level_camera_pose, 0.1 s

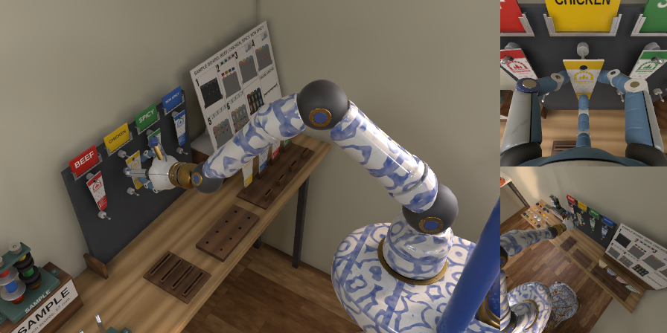R -296 801 915, -78 35 51, 62 47 63, 45, tips 0 -31 146, 27 15 146, -25 14 146. Base. Camera 1088, 0 65 76, 100 0 0
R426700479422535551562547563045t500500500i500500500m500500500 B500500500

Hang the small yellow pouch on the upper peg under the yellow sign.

R425700479422535551562547563031t500502500i498497499m499500500
